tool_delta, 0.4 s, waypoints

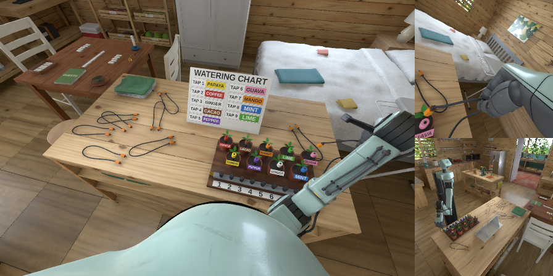R 542 476 338, 16 98 11, 81 -19 56, 0, tips 19 48 149, 23 61 150, 8 54 76, -13 52 68. Base. Camera 1548, 0 79 61, 100 0 0

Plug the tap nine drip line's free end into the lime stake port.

R482502511504502516500t501511496i501490496m500500500r500499500
